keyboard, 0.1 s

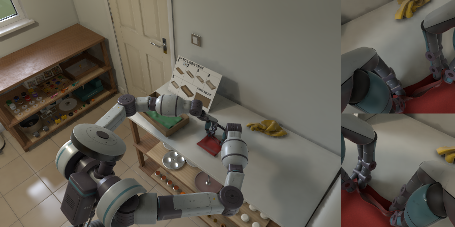R 263 1464 1172, -34 94 -5, 54 24 81, 0, tips 21 47 154, 31 64 155, 6 62 156. L 185 1463 1250, -3 94 -35, -78 -24 -58, 0, tips 22 -50 152, 30 -68 154, 6 -67 153. Base. Camera 2293, -4 71 71, 100 6 0

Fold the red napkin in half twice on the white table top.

R> d1 w1 thumb -1 -7 2 index 0 6 2 middle 0 4 1 L> d1 w1 thumb -1 8 2 index 0 -6 2 middle 0 -4 1
